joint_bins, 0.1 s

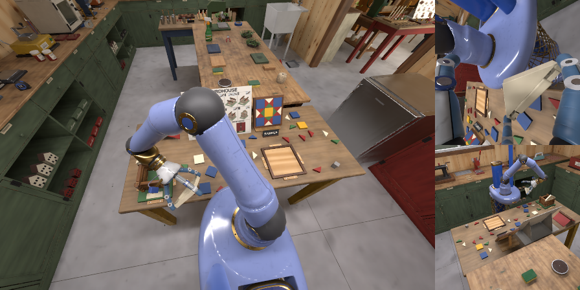R joints -36 36 23 105 -3 96 14, 197 218 213, -54 -61 -58, 39 44 -81, 142, tips 0 -91 142, 80 46 141, -81 46 140. Torso joints 597. Base. Head -8 55. Camera 11 141 770, 57 -8 -82, -14 -99 0

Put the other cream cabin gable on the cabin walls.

121 132 133 128 106 138 116 255 128 128 128 128 128 128 128 128 128 128 128 128 128 128 128
